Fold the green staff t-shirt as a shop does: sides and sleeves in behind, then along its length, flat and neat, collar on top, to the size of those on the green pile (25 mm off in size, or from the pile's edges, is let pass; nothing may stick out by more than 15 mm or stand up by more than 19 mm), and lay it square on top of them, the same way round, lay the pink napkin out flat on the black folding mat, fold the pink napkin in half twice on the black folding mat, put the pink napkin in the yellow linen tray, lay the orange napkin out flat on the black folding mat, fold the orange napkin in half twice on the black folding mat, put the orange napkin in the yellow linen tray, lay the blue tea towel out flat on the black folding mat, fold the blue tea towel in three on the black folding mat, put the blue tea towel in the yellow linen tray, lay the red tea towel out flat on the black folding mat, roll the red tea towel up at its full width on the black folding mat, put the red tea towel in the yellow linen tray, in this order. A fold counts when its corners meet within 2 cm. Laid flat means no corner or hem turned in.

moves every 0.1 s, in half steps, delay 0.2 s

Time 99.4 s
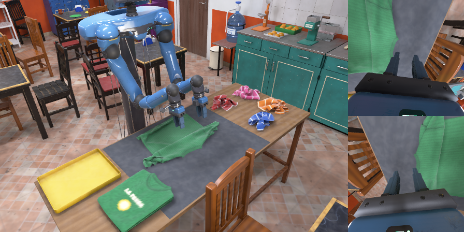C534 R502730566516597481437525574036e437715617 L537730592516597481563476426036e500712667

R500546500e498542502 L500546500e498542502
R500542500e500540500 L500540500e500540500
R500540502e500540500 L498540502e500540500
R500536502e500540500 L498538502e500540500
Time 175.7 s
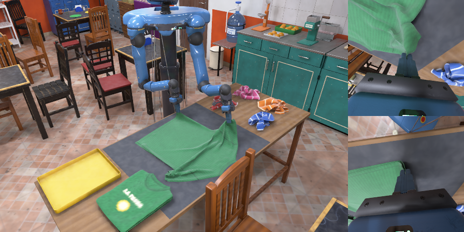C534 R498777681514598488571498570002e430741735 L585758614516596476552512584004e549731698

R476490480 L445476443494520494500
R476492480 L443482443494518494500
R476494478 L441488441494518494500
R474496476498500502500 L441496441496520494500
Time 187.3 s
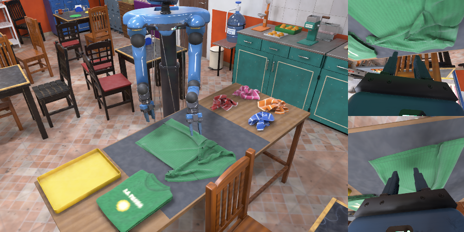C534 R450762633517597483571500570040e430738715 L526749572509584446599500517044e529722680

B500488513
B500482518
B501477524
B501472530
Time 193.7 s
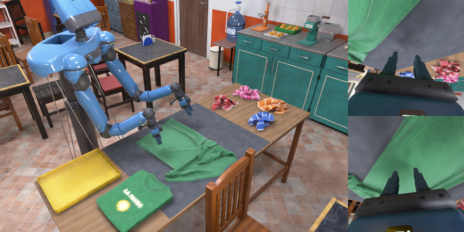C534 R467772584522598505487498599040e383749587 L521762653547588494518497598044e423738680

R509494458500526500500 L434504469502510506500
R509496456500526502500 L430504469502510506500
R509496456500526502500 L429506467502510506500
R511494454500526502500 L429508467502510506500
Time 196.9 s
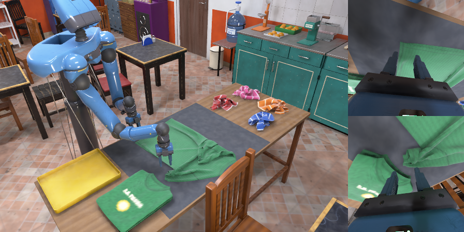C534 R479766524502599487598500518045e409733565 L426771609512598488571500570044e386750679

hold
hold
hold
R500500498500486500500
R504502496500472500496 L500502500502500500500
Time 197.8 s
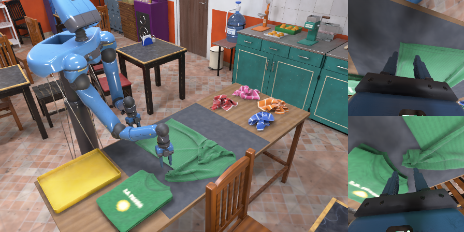C534 R480766524504599488594500533038e409733564 L426771609512599488571499570044e386750679

R516512488502468500500 L498506496
R518514488502468500500 L500508496502498500500
R518514486502468500500 L500510494
R518516486502468498500 L500510494
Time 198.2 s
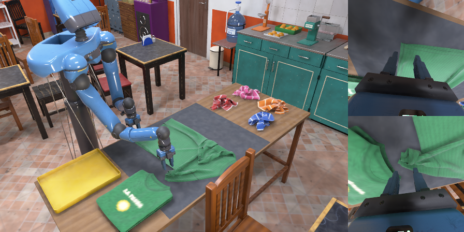C534 R483769522508599491583499555038e410731562 L426772608512599489571499570044e386750678

R518518488502468498500 L498510494
R518518490502468500500 L498512494502500500500
R516520490502468500500 L498514494
R514520488500470498500 L498514496
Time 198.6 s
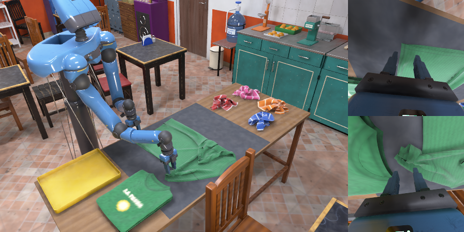C534 R487773519510599495567497574038e412728560 L426775607512599490570498571044e386750678

R512522490500470498500 L498516498502500500500
R510520494502468498500 L498516498
R506520496502468500500 L500514498
R504520498502470500500 L500516498
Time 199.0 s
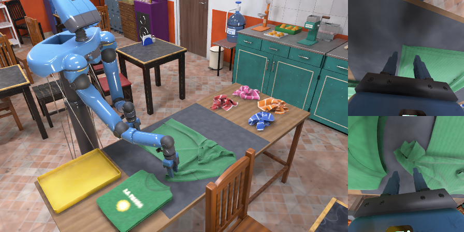C534 R491777516511599498547496588038e415725557 L425778606512599492570497571044e386750678

R502524498502482498500 L502522500
R500530498 L502528500
R498534500 L500532500
R498534500 L500534502
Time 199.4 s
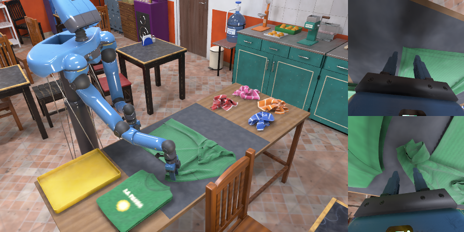C534 R492782516512599502528494596038e416723555 L425782606512599492570497571044e385750678

R500528500 L500530502
R500520500498500500500 L500520502
R500510500 L500510500
hold
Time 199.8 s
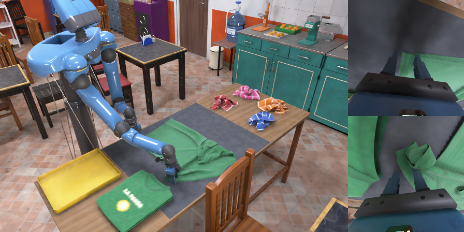C534 R492790516512599503528494596038e417722555 L426789606512599492570497571044e385750680

hold
hold
R500508500500500502494 L502504500502500502494
hold
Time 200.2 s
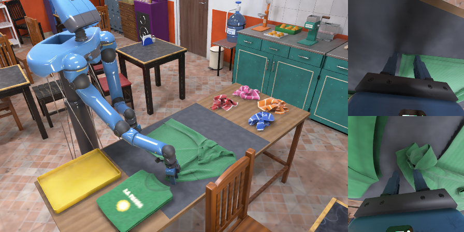C534 R492790516512599502528495596038e417722555 L426790606513599492570496571044e385750680

L502502500500500500500
R500506500498500500504 L500502500500500500504
R498506498498500500515 L500504500
hold
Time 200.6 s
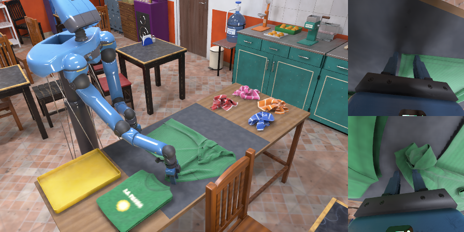C534 R492790516511599503528494596033e417722554 L426790606512599493570496571038e385750680

hold
R500508498498502500494 L500502500500500500494
R500508500
hold
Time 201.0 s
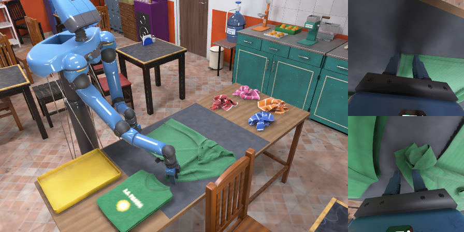C534 R492790516512599503528494596040e417722555 L426790606512599493570496571038e385750680

R500506502500500502500
hold
hold
R498508498498500500500 L500504498500500502504
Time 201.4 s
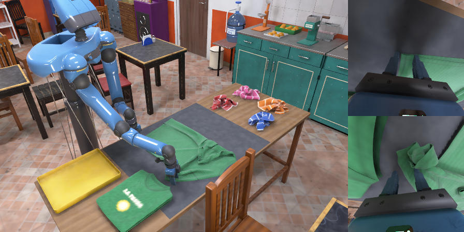C534 R492790516512599503528494596035e417722555 L426790606513599493570496571038e385750680

hold
L500502498498500500514
R498508498498500502492 L500504500498500500491
hold
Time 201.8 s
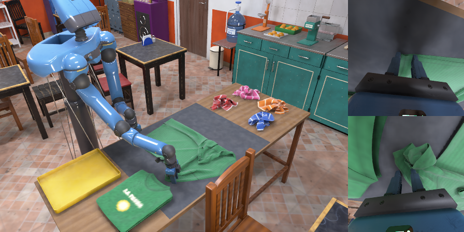C534 R492790516512599503528494596027e417722555 L426790606512599493570496571032e385750680

L500504498500500502490
L500504498500500500481
hold
hold
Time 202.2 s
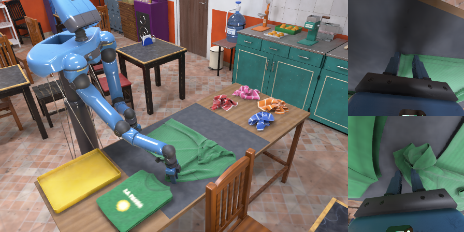C534 R492790516511599502528494596027e417722555 L426790606512599493570496571030e385750680

L500504500500500502497
L500504500500500502490
L500504498
R498508498500500500495 L500504498500500500503
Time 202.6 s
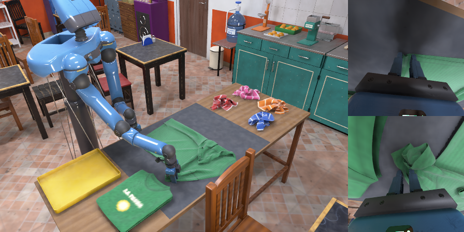C534 R492790516511599502528494596020e417722555 L426790606513599493570496571023e385750680

hold
hold
hold
hold
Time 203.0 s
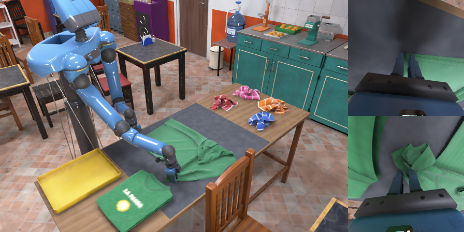C534 R492790516512599503528494596020e417722555 L426790606513599493570496571016e385750680

hold
R498506498498500502495 L500504498500500502490
L500504498500500502490
L500504498500500500490
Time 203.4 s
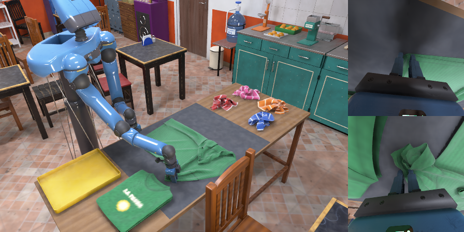C534 R492790516512599503528494596015e417722555 L426790606513599493570496571019e385750680

hold
L500504500500500500504
R498508498500500500496 L500504500500500502497
hold
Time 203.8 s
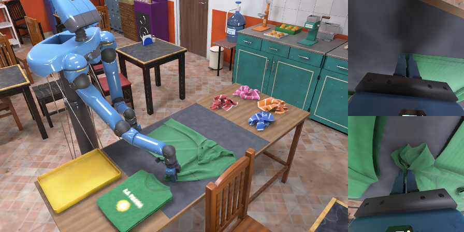C534 R492790516511599502528495596011e417722555 L426790606513599493570496571009e385750680

R498508498498500500503 L500504500500500500494
hold
hold
hold
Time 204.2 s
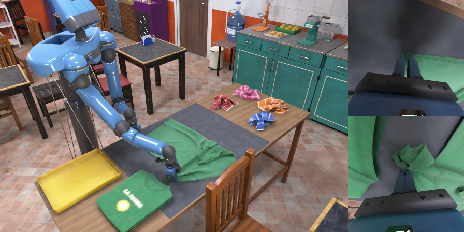C534 R492790516512599502528494596005e417722555 L426790606512599493570496571013e385750680

hold
hold
R498508500500500502495
hold
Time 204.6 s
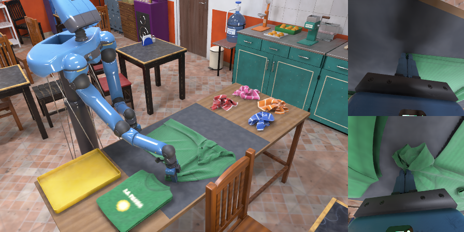C534 R492790516512599502528495596006e417722555 L426790606513599493570496571005e385750680

hold
hold
hold
hold
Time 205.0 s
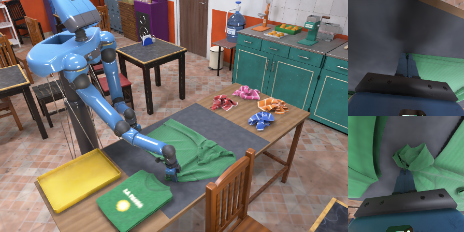C534 R492790516511599502528495596002e417722555 L426790606513599493570496571005e385750680

hold
R498508498500502500500
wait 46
R500500498 L500502498
R500490498 L498498500
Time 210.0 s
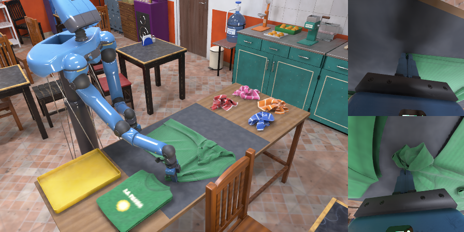C534 R492790516512599502528494596002e417722555 L426790606513599493570496571005e385750680

R502476500 L498492500
R502464500 L496488502
R504460502 L496484502500500500495
R506462500 L494484504
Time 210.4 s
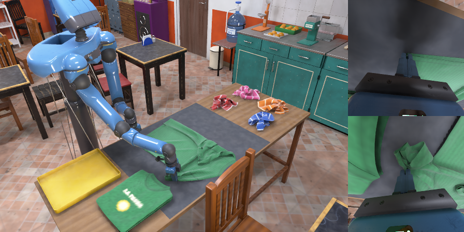C534 R492787515511599502528495596002e417723555 L425789606512599493570496571005e385751680

R512466496496504496500 L494486504498500500500
R518468490494508494500 L494488508498500502500
R524470486494508492500 L494488510
R530468480494508492500 L492490512498500502500
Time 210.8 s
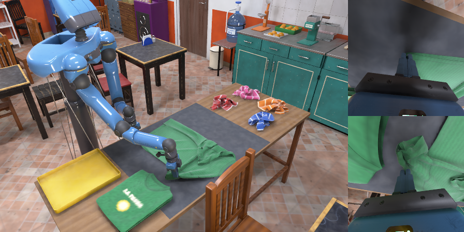C534 R494779515513599500530496595002e417722555 L424786607512599492570497571003e384751680

R528472480494510492500 L490492514
R526476480492510490500 L490492514500500502500
R522484482492510490500 L492494510498500502500
R516488488494510492500 L494496508498500502500
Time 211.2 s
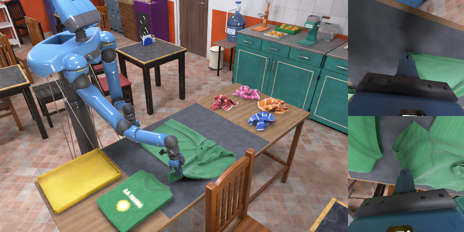C534 R500772511519598494537498593002e420719554 L422784610511599491570498571003e383751683

R508494494
R502498498498502498500
hold
hold
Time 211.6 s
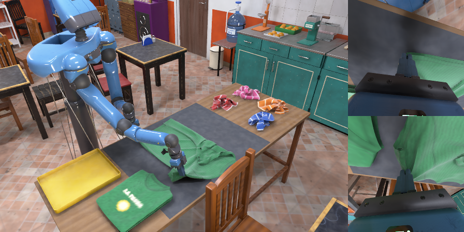C534 R503770508523597490541500591002e420718554 L421783611510599490570500571003e383751684

hold
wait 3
R508488508498506496500 L502494504498500498500
R518476518496512492500 L506490508496500496500
R526464526494516492500 L510486512496500496500
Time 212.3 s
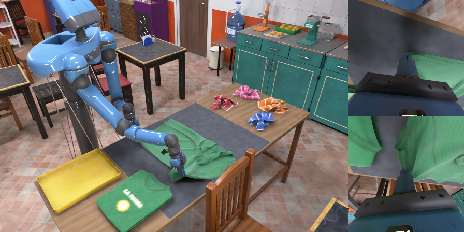C534 R503770509524597489542500591002e420719554 L422783611510599490570500571003e383751684

R532458531494516492500 L512482514496500496500
R530462528494516490500 L512484512496500496500
R522472522494514490500 L510488510496500496500
R510486510 L504492504
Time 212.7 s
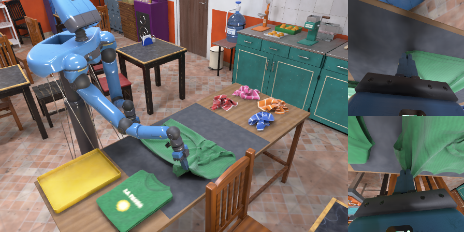C534 R509762514528594482552500585002e421720558 L424780614513598487570500571003e382751687

R502496502500502498500 L500496500
hold
hold
hold
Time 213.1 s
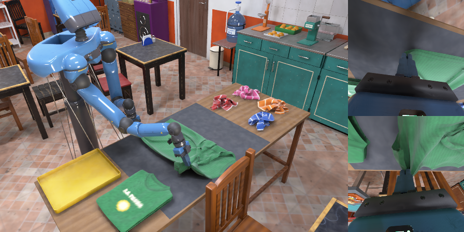C534 R511760516531593479556500583002e422720561 L425778614515598486570500571003e381752688

R500498502
hold
hold
B501501500
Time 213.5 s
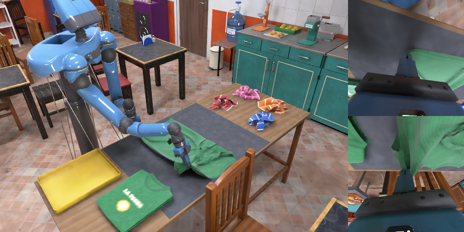C534 R511760516531593479556500583002e422720561 L425778614515598486570500571003e381752688

B507508500
R500500500 B515520500
B522530500
B526536500
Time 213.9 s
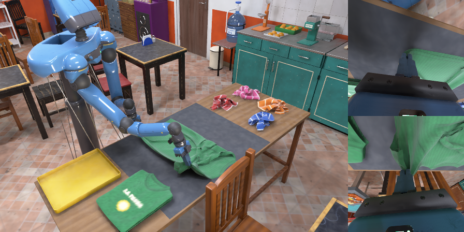C534 R513759518531593480556499583002e423720562 L426778616515598486570499571003e383752689

B528538500
B527536500
B522529499
B514519499
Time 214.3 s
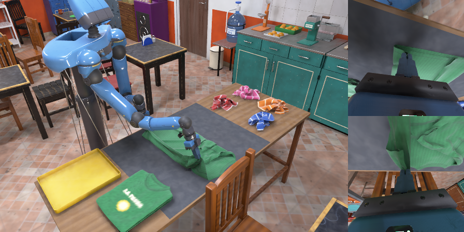C534 R529760533531593479556500583002e436720575 L442778631514598486570500571003e396752702

B506508500
hold
hold
hold
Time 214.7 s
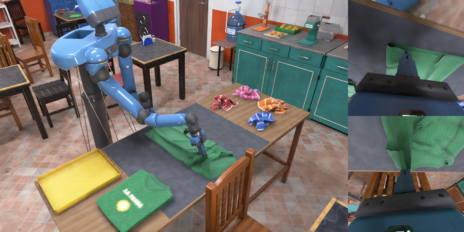C534 R535760538531593479556500583002e445720582 L448778636514598486570500571003e404752709

hold
hold
hold
hold
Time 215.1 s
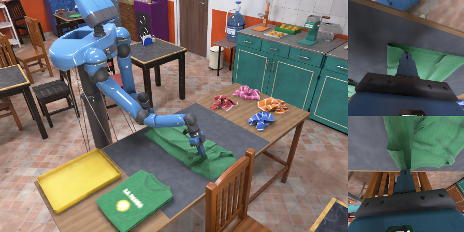C534 R534760538531593479556500583002e444720582 L447778636515598486570500571003e404752709

hold
hold
hold
hold
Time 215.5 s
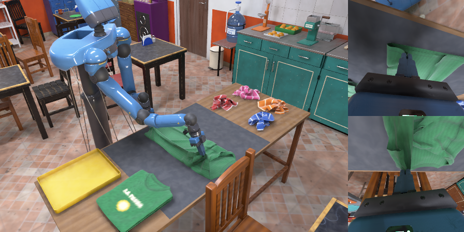C534 R534760538531593479556500583002e444720582 L448778636515598486570500571003e404752709

R508500508504508492500 L500500502
R516502518506516486500 L500500504500500502500
R524508530506520484500 L502502506502500502500
R533512541508520482500 L504504508
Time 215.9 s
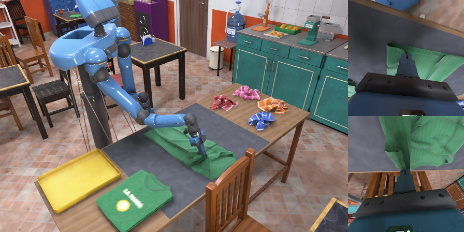C534 R535760539533592480560496580002e444721583 L448778636514598486570500571003e404752709

R539516549508520482500 L504504508502498502500
R539518553508520482500 L504504510
R539520549508518482500 L504506508
R537520541508518482500 L504508508500500502500
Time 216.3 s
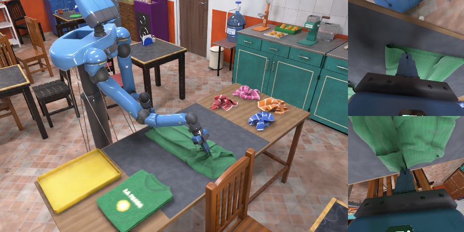C534 R543763548542588479570483569002e444723587 L448779638513598487570500572003e404752709

R533522537508516486500 L504510506502500502500
R529530534508512490500 L506512504
R526536530506512492500 L506514504502500502500
R524536528506512492500 L504514506
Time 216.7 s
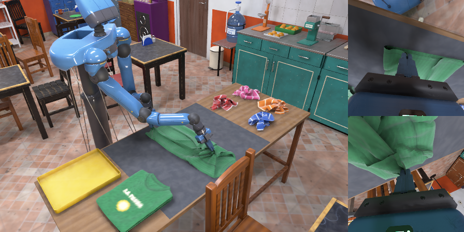C534 R551768557549585478576471559002e445723592 L449781639512599488570500571003e404752710

R524534526508512490500 L504514506
R522530522508510490500 L502514506502500502500
R516522516508510492500 L500512504
R510514508508510492500 L500508500
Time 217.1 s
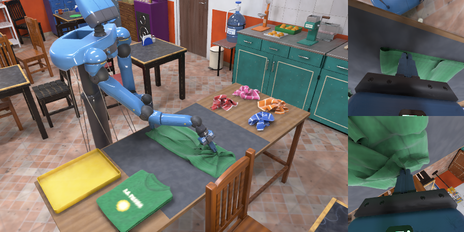C534 R556776563552583478579463550002e448721594 L451785640511599489570500572003e404752711

R504508502504508494500 L500504500
hold
R500498500500500500500
hold
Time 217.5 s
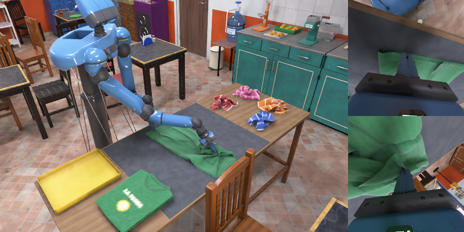C534 R558779565555581478580458543002e449720595 L451786641510599490570500571003e404752711

hold
R500500500
hold
L498500500
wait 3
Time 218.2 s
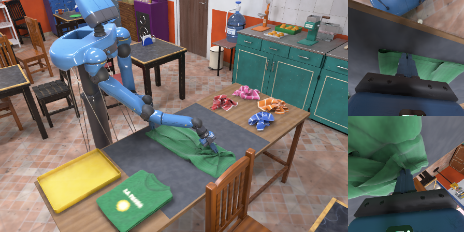C534 R558779565554581478580458544002e449720595 L450786641510599490570500572003e404752711

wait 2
R498506496 L500502500
R498512490 L500504500
R498514488 L500506502
R498514488 L500506502
R498510494 L500504502
